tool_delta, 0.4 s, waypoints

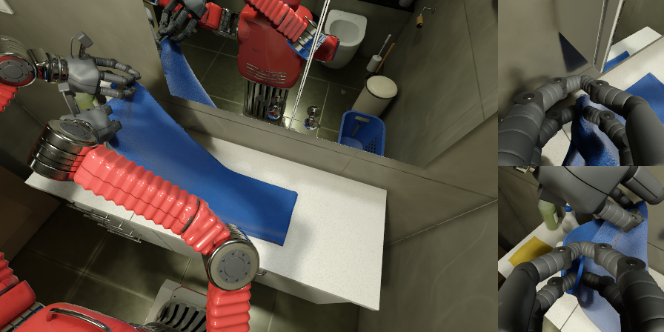R -330 483 391, -27 60 76, 94 0 33, 0, tips 18 -5 147, 18 5 148, -18 8 144, -18 -9 144. L -280 483 517, 67 58 46, 57 0 -82, 0, tips 18 4 147, 18 -5 148, -18 -9 145, -18 9 145. Camera 922, 4 87 49, 100 -5 0

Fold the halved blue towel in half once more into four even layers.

R510496494500501500500t500526484i500460471m500471482r500530482 L509497492500501500500t500473483i500539473m500531480r500469480
